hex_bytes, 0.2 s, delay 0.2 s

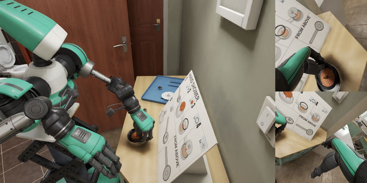R -144 420 305, 0 100 0, 97 0 -26, 96, tips 15 -12 123, 21 106 124, 4 106 125, -13 107 122, -28 104 102. L -21 572 522, -4 100 8, -74 -8 67, 0, tips 15 -43 123, 24 -50 125, 6 -51 123, -10 -43 56, -22 -42 51. Base. Camera 611, -4 53 85, 100 8 0

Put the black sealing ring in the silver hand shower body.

800800800800800800000800800800800800800800800800800800800800800800800800800800800800F6E7F28B883080D76182680278681680181C85080980D827800800800
